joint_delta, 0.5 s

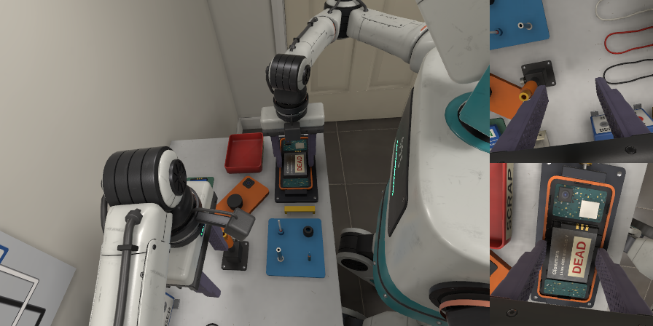R joints 86 41 -79 126 92 -98 -21, 341 -137 39, 0 0 -100, -96 -27 0, 66. L joints 102 47 -79 114 107 -105 84, 385 190 142, 0 0 -100, -24 97 0, 65. Torso joints 203. Base. Camera 206 285 601, 36 -53 -77, -92 -35 -18

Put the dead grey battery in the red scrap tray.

R512498512497519489502479 B500500500
